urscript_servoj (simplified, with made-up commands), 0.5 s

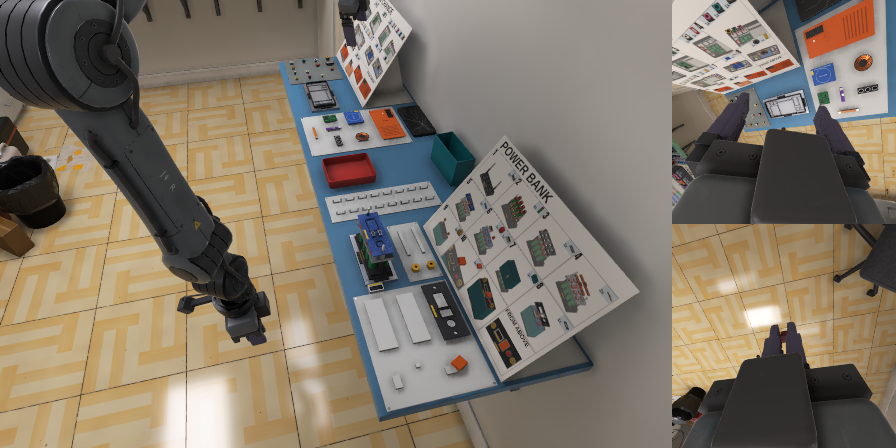R joints -48 59 -29 81 -2 -6 58, 11 -514 891, 13 2 -99, 11 -99 -1, 11. L joints -24 29 -12 125 5 -90 -7, 325 329 1114, 20 30 -93, -41 -84 -35, 94. Torso joints 757. Base. Camera 118 -921 1622, 8 68 -73, 99 -12 0
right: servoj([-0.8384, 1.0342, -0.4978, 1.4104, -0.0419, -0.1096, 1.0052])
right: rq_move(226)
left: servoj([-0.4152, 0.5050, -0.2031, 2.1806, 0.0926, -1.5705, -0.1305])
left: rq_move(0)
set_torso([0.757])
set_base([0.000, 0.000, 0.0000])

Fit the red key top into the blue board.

right: servoj([-0.8449, 0.7819, -0.4766, 1.4089, 0.4514, 0.2232, 0.7708])
right: rq_move(255)
set_base([0.000, 0.000, 0.0002])
